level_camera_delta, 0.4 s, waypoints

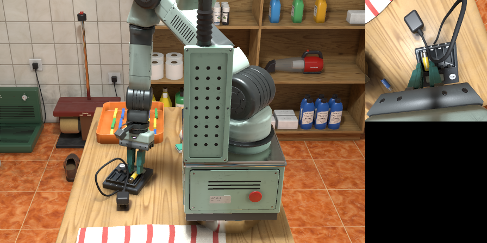R -140 852 1312, -7 98 -20, -94 0 34, 19. Camera 914, 0 46 89, 100 -1 0

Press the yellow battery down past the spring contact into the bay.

R501499500500500500481
